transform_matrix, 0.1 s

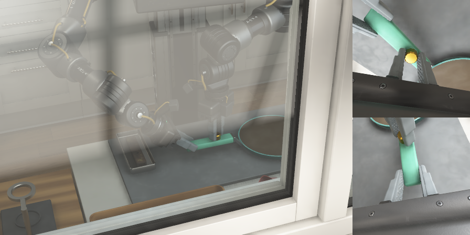R 537 -89 61, -9 76 -64, 99 12 0, 29. L 526 -13 78, -1 0 -100, -66 75 1, 23. Camera 1884 -330 1003, -84 13 -53, 17 98 -4
right matrix: -0.080 0.992 -0.093 0.537 0.638 0.123 0.760 -0.089 0.766 0.002 -0.643 0.061; gripper: 0.029
left matrix: -0.747 -0.664 -0.014 0.526 -0.664 0.747 -0.003 -0.013 0.012 0.007 -1.000 0.078; gripper: 0.023

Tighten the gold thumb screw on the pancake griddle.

right matrix: -0.080 0.992 -0.092 0.536 0.635 0.122 0.763 -0.089 0.768 0.002 -0.640 0.062; gripper: 0.000
left matrix: -0.823 -0.568 -0.014 0.526 -0.569 0.823 -0.001 -0.013 0.012 0.007 -1.000 0.077; gripper: 0.020
